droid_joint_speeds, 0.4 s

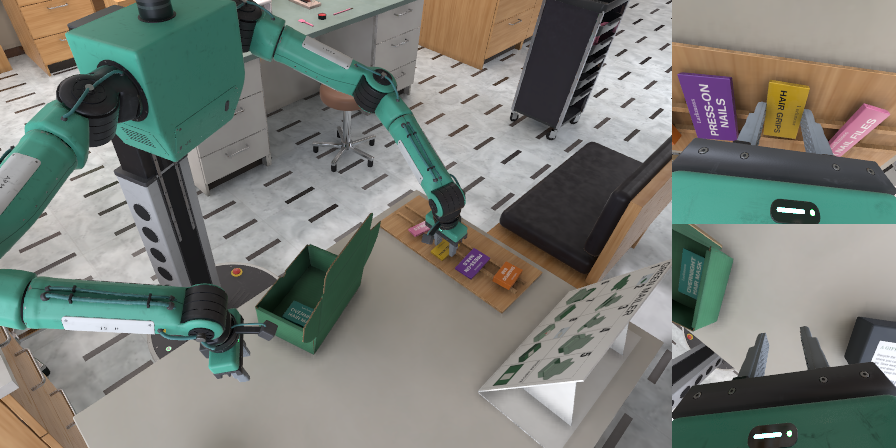R joints 61 75 -77 108 84 -67 -2, 514 -417 173, 9 17 -98, 56 -83 -9, 40. L joints 67 19 -94 51 67 -71 -73, 736 223 22, 8 21 -98, -92 38 1, 44. Torso joints 770. Base. Camera 894 -756 1014, -33 64 -69, 88 47 1

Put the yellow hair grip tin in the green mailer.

[0.00, 0.00, 0.00, 0.01, 0.00, 0.00, 0.00, 0.63, 0.07, 0.19, 0.17, 0.40, 0.17, -0.17, 0.18, 0.69, 0.000, 0.000, 0.000, 0.000]
